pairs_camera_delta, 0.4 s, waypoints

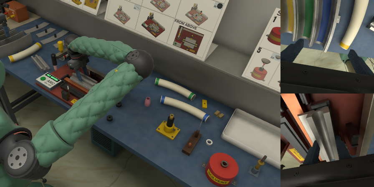R -326 -96 1411, 13 82 56, 56 -53 64, 38. L -854 -385 1523, -8 73 68, 79 46 -40, 110. Camera 992, 8 -73 -68

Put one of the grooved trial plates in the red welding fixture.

R: position x=-1 y=+4 z=+4 rotation rx=-0.3 ry=+0.2 rz=-0.2 grip=-37 | L: position x=+0 y=+0 z=+0
